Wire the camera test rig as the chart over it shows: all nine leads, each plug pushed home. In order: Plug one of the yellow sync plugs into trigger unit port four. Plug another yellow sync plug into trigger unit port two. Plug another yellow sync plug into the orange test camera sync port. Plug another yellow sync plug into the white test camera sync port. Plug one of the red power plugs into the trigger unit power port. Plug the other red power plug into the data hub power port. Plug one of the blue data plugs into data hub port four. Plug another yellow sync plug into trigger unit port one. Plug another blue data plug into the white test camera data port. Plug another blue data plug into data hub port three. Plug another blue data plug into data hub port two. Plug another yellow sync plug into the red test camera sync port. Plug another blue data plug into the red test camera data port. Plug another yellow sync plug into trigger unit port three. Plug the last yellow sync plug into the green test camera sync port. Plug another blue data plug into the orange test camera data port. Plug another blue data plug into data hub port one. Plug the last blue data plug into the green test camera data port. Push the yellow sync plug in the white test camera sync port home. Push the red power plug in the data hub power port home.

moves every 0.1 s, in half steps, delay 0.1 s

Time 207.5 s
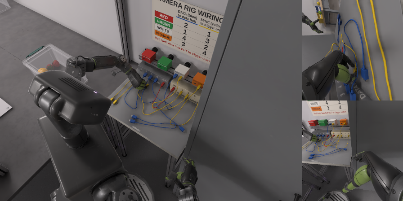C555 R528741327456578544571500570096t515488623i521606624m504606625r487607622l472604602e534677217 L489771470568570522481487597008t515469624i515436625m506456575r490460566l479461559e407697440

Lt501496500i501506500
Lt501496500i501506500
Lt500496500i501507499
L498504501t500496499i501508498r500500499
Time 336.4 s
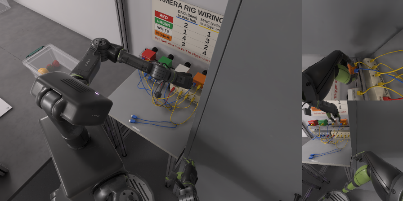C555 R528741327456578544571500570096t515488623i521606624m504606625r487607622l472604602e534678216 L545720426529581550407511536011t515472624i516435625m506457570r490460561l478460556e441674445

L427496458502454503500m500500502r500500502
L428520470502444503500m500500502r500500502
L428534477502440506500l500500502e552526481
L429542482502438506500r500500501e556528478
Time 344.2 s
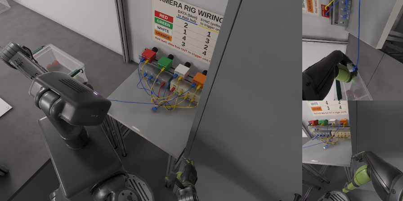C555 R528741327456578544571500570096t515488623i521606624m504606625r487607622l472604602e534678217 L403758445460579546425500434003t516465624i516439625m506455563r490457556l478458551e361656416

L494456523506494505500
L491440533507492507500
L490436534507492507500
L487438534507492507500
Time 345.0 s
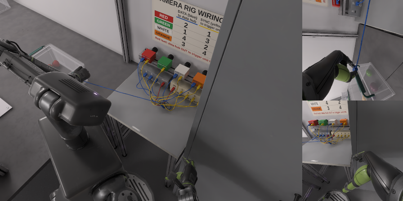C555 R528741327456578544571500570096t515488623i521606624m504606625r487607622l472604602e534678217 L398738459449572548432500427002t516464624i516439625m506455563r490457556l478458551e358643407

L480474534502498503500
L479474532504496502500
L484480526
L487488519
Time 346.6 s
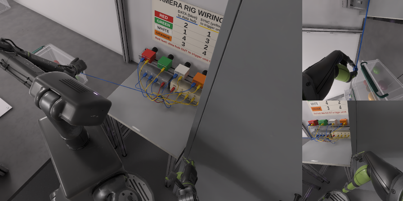C555 R528741327456578544571500570096t515488623i521606624m504606625r487607622l472604602e534678217 L393731467447570548433501426002t515464624i518439625m506455563r490457556l478458551e358638403

Lt503474489
hold
hold
hold
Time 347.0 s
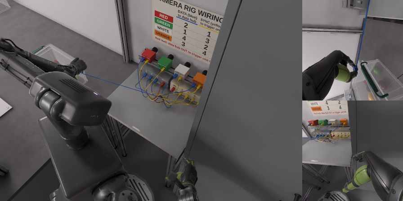C555 R528741327456578544571500570096t515488623i521606624m504606625r487607622l472604602e534678217 L393731467447570548433501426002t516464624i518439625m506455563r490457556l478458551e358638403

hold
hold
hold
hold
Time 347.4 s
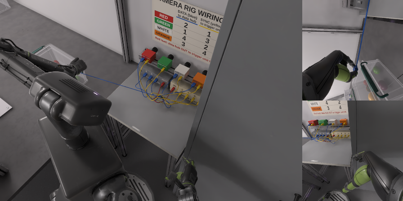C555 R528741327456578544571500570096t515488623i521606624m504606625r487607622l472604602e534678217 L393731467447570548433501426002t516464624i518439625m506455563r490457556l478458551e358638403

hold
hold
hold
hold
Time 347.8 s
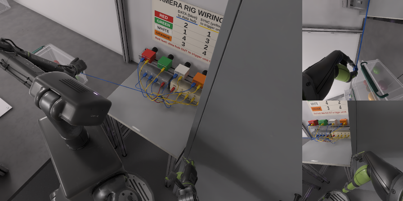C555 R528741327456578544571500570096t515488623i521606624m504606625r487607622l472604602e534678217 L393731467447570548433501426002t516464624i518439625m506455563r490457556l478458551e358638403

hold
hold
hold
hold
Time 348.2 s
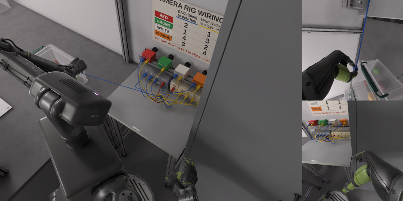C555 R528741327456578544571500570096t515488623i521606624m504606625r487607622l472604602e534678217 L393731467447570548433501426002t516464624i518439625m506455563r490457556l478458551e358638403

hold
hold
hold
hold
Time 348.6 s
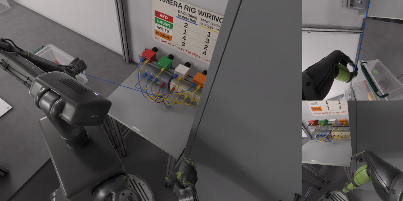C555 R528741327456578544571500570096t515488623i521606624m504606625r487607622l472604602e534678217 L393731467447570548433501426002t516464624i518439625m506455563r490457556l478458551e358638403

hold
hold
hold
hold
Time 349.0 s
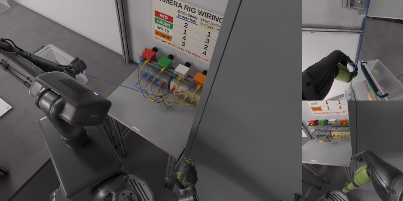C555 R528741327456578544571500570096t515488623i521606624m504606625r487607622l472604602e534678217 L393731467447570548433501426002t516464624i518439625m506455563r490457556l478458551e358638403

hold
hold
hold
hold
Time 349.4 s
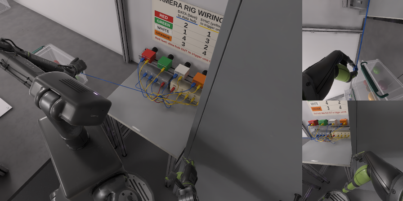C555 R528741327456578544571500570096t515488623i521606624m504606625r487607622l472604602e534678217 L393731467447570548433501426002t516464624i518439625m506455563r490457556l478458551e358638403

L504506492498502501500
L516514481496504498500t503474489
L529524468495506493500
L541534457494510492500
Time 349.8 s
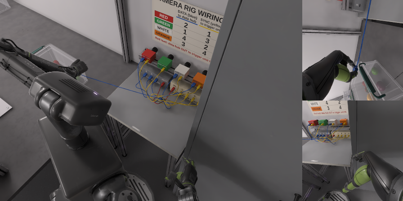C555 R528741327456578544571500570096t515488623i521606624m504606625r487607622l472604602e534678217 L395733465448571548432500427003t516465624i518439625m506455563r490457556l478458551e358639404

L546542451493512493500
L549544451493512493500
L549548451494514495500
L546548451492514496500
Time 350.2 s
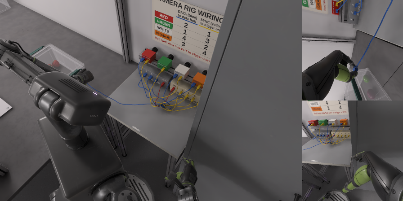C555 R528741327456578544571500570096t515488623i521606624m504606625r487607622l472604602e534678217 L405743454457576548426501433003t516465624i518439625m506455563r490457556l478458551e359645409

L535540463495510496500
L523528477496506498500
L511512488t505473489i504529486
L504502495
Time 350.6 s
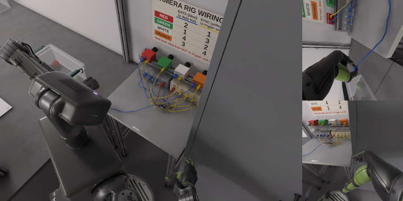C555 R528741327456578544571500570096t515488623i521606624m504606625r487607622l472604602e534678217 L412751447462579548421500438003t515465624i518439625m506455563r490457556l478458551e362653417

hold
hold
hold
hold
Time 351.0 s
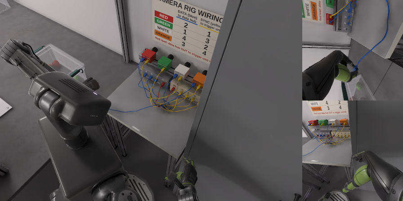C555 R528741327456578544571500570096t515488623i521606624m504606625r487607622l472604602e534678217 L412751447462579548421500438003t517465624i516440625m506455563r490457556l478458551e363653417

hold
Lt502472488i506528487
hold
hold
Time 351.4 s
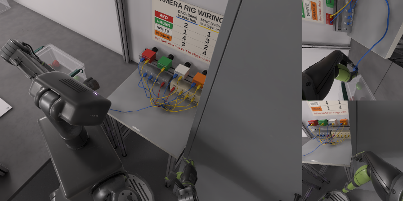C555 R528741327456578544571500570096t515488623i521606624m504606625r487607622l472604602e534678217 L412751447462579548421500438003t517465624i516440625m506455563r490457556l478458551e363653417

L508500504500506500500
L517500510500514500500
L530502518500524500500
L542504525500532500500t501472488i506528486
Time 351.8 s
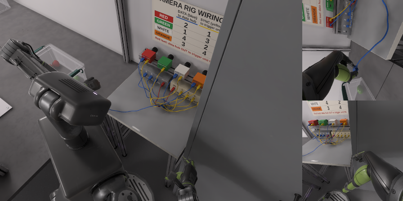C555 R528741327456578544571500570096t515488623i521606624m504606625r487607622l472604602e534678217 L415751449466579551417500444003t517465624i516440625m506455563r490457556l478458551e363653418

L547506526499534498500
L548506527499536498500
L548504530500536500500
L547504528502536499500
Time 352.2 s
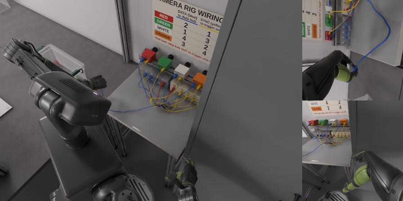C555 R528741327456578544571500570096t515488623i521606624m504606625r487607622l472604602e534678217 L426753455480579558405500468003t516465624i516440625m506455563r490457556l478458551e364654419

L546504527500536497500
L547504528499536498500
L551506528500536500500
L556508527500536500500
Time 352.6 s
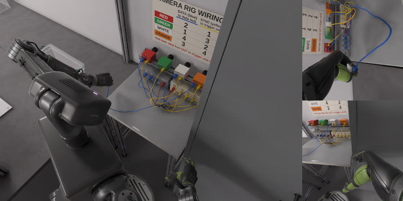C555 R528741327456578544571500570096t515488623i521606624m504606625r487607622l472604602e534678217 L436754462497579561400500495003t516465624i516440625m506455563r490457556l478458551e366656422

L557506529500534500500
L554506528500534500500
L545504522500528500500
L533502516499520498500
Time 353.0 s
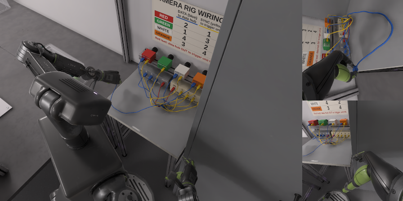C555 R528741327456578544571500570096t515488623i521606624m504606625r487607622l472604602e534678217 L449756468513579560402500521003t516465624i516440625m506455563r490457556l478458551e370662427

L528502512499516498500
L528502512500516500500t501472488
L529502514500518500500
L533502516500520500500
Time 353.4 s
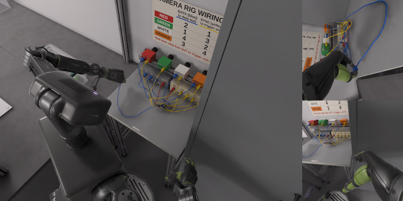C555 R528741327456578544571500570096t515488623i521606624m504606625r487607622l472604602e534678217 L455758471520580557406500533003t516465624i516440625m506455563r490457556l478458551e371670428

L536504516502522499500e529520521
L537504518502522499500e542498532
L537502521500518500500e551482538
L535502522500514500500
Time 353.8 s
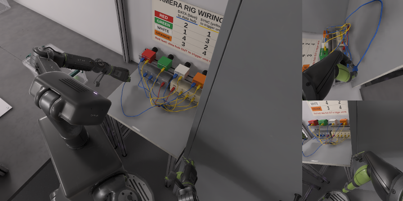C555 R528741327456578544571500570096t515488623i521606624m504606625r487607622l472604602e534678217 L463759475529580553412500548003t515465624i516440625m506455563r490457556l478458551e376675432

L536504524500512500500
L539504531500512500500
Re500498500 L541504535502508499500e561500528
L537504532502504499500e549512517
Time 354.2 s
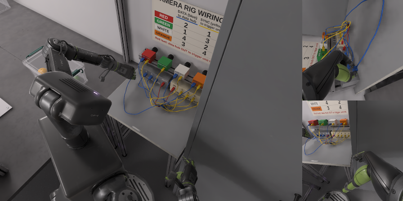C555 R528741327456578544571500570096t515488623i521606624m504606625r487607622l472604602e534678217 L472760481534580550417500556003t514465624i516440625m506455563r490457556l478458551e390670440

L528504527500502500500e538512512
L521498520e529506509
L511498512e515506504
hold
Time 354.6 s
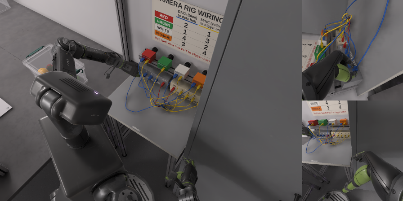C555 R528741327456578544571500570096t515488623i521606624m504606625r487607622l472604602e534678217 L478761487535580549418500557003t514465624i516440625m506455563r490457556l478458551e399672443

hold
hold
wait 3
L498496497
hold
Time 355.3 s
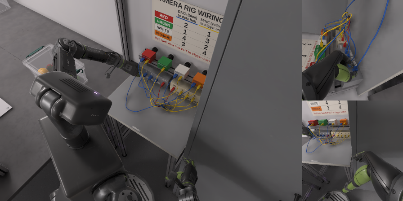C555 R528741327456578544571500570096t515488623i521606624m504606625r487607622l472604602e534678217 L478762488535580550418500557003t514465624i516440625m506455563r490457556l478458551e400672444

hold
hold
L503494500500498497500
L505492504500494497500
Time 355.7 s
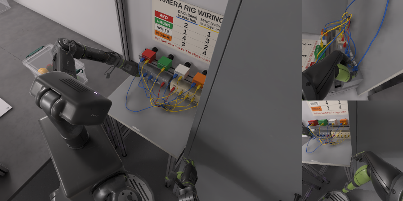C555 R528741327456578544571500570096t515488623i521606624m504606625r487607622l472604602e534678217 L478761487535579550418500557003t514465624i516440625m506455563r490457556l478458551e399672444

L505492507
L505494507
L506496505e506508501
L505496504e499510498
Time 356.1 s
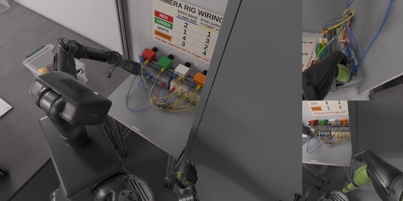C555 R528741327456578544571500570096t515488623i521606624m504606625r487607622l472604602e534678217 L479760489534579551416501555003t514465624i516440625m506455563r490457556l478458551e400672444

L502496506
L501498509500502500500
hold
hold
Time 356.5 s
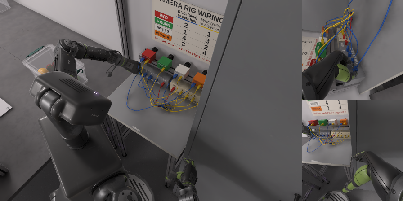C555 R528741327456578544571500570096t515488623i521606624m504606625r487607622l472604602e534678217 L480761491535579550417501556003t514465624i516440625m506455563r490457556l478458551e401674444

hold
L501498509505504497500t504470486i506529485
L500500514505508494500i506530485
L501500519505508497500
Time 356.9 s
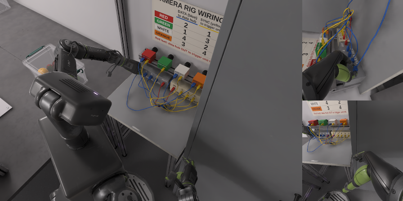C555 R528741327456578544571500570096t515488623i521606624m504606625r487607622l472604602e534678217 L480761491537578550418502558003t515465624i516440625m506455563r490457556l478458551e401674444

L502498523503506498500
L504496527502504499500t503470487
L505498528503504500500
hold
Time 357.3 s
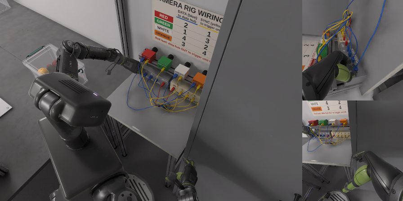C555 R528741327456578544571500570096t515488623i521606624m504606625r487607622l472604602e534678217 L480760493541578548422502563002t516464624i516439625m506455563r490457556l478458551e404676444

Lt502470486i505530486
L502500523
L502500520502494499500
L503500508502488499500
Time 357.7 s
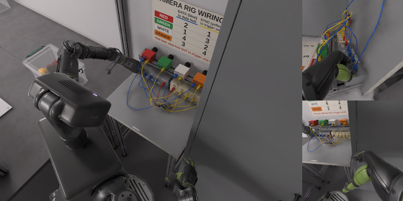C555 R528741326456578545571500570096t515488623i521606624m504606625r487607622l472604602e534678217 L481760493541577548423502563001t518462623i516437625m506455563r490457556l478458551e405676445

L504500495503482500500
L503500493503486500500
hold
L502498499500498500500
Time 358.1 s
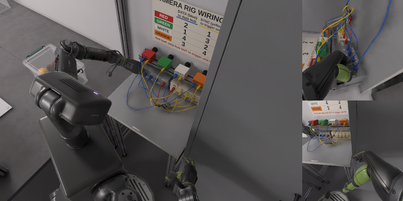C555 R528741327456578544571500570096t515488623i521606624m504606625r487607622l472604602e534678217 L481761492537577552417501556002t517463624i516438625m506455563r490457556l478458551e401675444

hold
hold
Lt502477490i504524490
Lt501492498i501509498
Lt500501500i500499500
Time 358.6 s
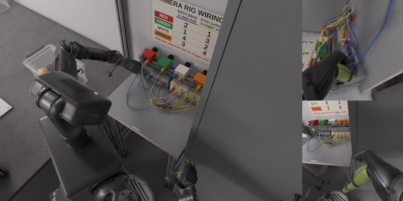C555 R528741327456578544571500570096t515488623i521606624m504606625r487607622l472604602e534678217 L481761492537577552417502556002t517463624i516438625m506455563r490457556l478458551e401675444

Lt500503500i499497500
Lt500504500i500495500
Lt499507500i499495500m500501505r500502504l500502504
Lt499507500i499498500m500501506l500501503
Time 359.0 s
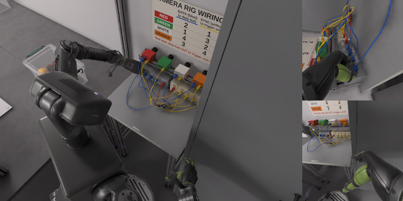C555 R528741327456578544571500570096t515488623i521606624m504606625r487607622l472604602e534678217 L481761492536577552417501556006t517466624i516435626m506455563r490457556l478458551e402675444

Lt499504500i499501500m500500506r500502507l501502506
L498496497m500499504r500500504
L495490493m500499504r500500504l500500503
L492484489m500500502l500500502
